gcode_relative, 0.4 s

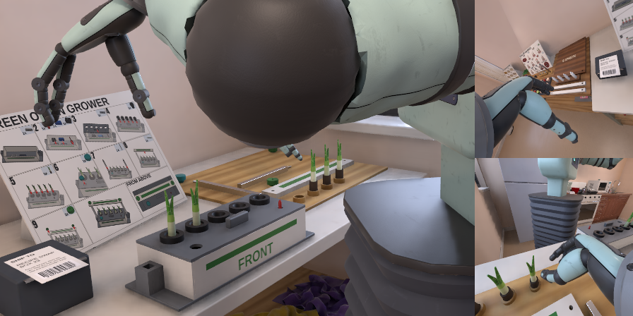R 168 -551 110, -67 -2 -74, -4 100 0, 13, tips 13 21 104, 13 57 105, 6 36 62. L 457 114 335, 0 0 -100, -100 0 0, 81, tips 13 10 103, 18 -89 104, 3 -90 105. Base. Camera 327 679 421, -2 -97 -25, -100 3 -5

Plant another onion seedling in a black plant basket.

T1 G91 G1 X-4.6 Y-4.9 Z-8.2 A0.0 B0.1 C1.1 S12.9
